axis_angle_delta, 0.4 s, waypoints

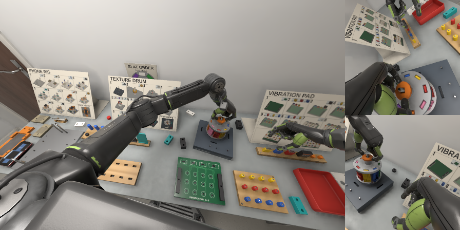R 437 -344 174, -10 36 -93, 96 28 0, 28, tips 15 17 124, 15 77 125, 6 43 74, -10 40 66, -21 39 59. L 516 -130 151, -5 9 -99, -25 96 10, 21, tips 16 -21 107, 17 -71 108, 6 -45 64, -10 -42 57, -22 -41 52. Base. Camera 98 16 610, 64 17 -75, 25 -97 0

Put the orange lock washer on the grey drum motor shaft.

right position: 0.0 0.0 0.0; rotation: -0.99 -0.10 0.04 0.4; thumb: 0.0 0.0 0.0; index: 0.0 0.0 -0.1; middle: 0.0 0.0 0.0; ring: 0.0 0.0 0.0; little: 0.0 0.0 0.0
left position: 0.0 0.0 -0.1; gripper: 2.8; thumb: -0.1 0.5 0.0; index: 0.0 -0.4 0.0; middle: 0.0 0.0 0.0; ring: 0.0 0.1 0.0; little: 0.0 0.0 0.0
base: 0.0 0.0 0.0
